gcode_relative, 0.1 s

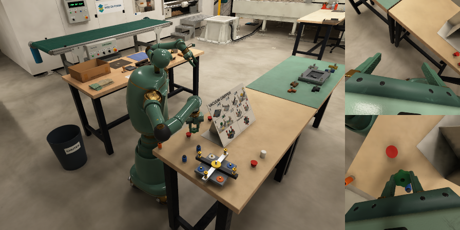R 359 -305 102, 1 0 -100, 96 27 1, 36. L 369 436 277, 61 -11 -79, -17 -99 0, 110. Base. Camera 346 -1427 953, -9 83 -55, 100 8 -5

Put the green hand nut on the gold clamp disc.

T1 G91 G1 X6.0 Y-22.5 Z5.2 A0.0 B0.0 C0.0 S25.7
